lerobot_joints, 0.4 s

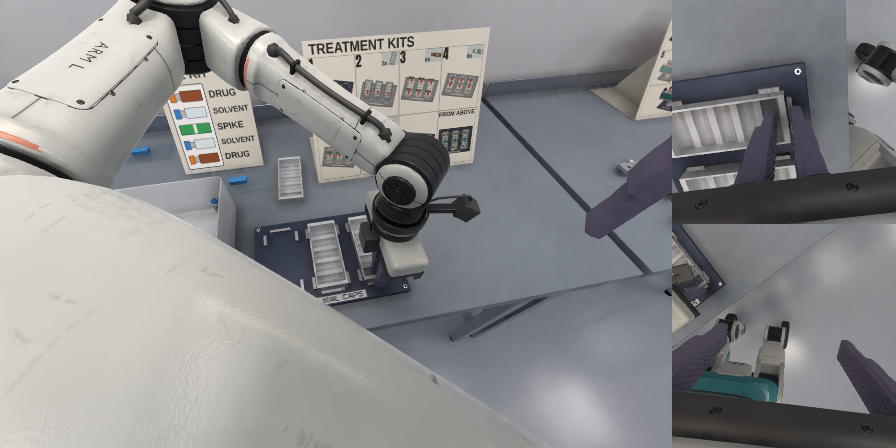R joints 110 36 -67 109 -61 115 -97, 345 -143 322, 0 0 -100, 0 -100 0, 128. L joints 98 27 -109 119 88 -73 44, 348 79 34, 0 0 -100, -74 -68 0, 17. Torso joints 386. Base. Head 32 55. Camera 131 39 484, 49 31 -81, 53 -85 0
{"right_j1.pos": 109.5, "right_j2.pos": 35.6, "right_j3.pos": -67.4, "right_j4.pos": 109.0, "right_j5.pos": -61.5, "right_j6.pos": 115.1, "right_j7.pos": -96.9, "right_grip.pos": 100, "left_j1.pos": 97.9, "left_j2.pos": 27.2, "left_j3.pos": -109.5, "left_j4.pos": 119.3, "left_j5.pos": 88.2, "left_j6.pos": -72.8, "left_j7.pos": 43.8, "left_grip.pos": 13, "t1.pos": 385.6, "forward.pos": 0.0, "left.pos": 0.0, "turn_left.pos": 0.0, "pan.pos": 32.1, "tilt.pos": 54.5}

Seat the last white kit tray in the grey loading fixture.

{"right_j1.pos": 109.5, "right_j2.pos": 35.6, "right_j3.pos": -67.4, "right_j4.pos": 109.0, "right_j5.pos": -61.4, "right_j6.pos": 115.1, "right_j7.pos": -96.8, "right_grip.pos": 100, "left_j1.pos": 98.5, "left_j2.pos": 27.4, "left_j3.pos": -108.8, "left_j4.pos": 119.6, "left_j5.pos": 89.1, "left_j6.pos": -73.4, "left_j7.pos": 43.7, "left_grip.pos": 13, "t1.pos": 385.6, "forward.pos": 0.0, "left.pos": 0.0, "turn_left.pos": 0.0, "pan.pos": 32.1, "tilt.pos": 54.5}
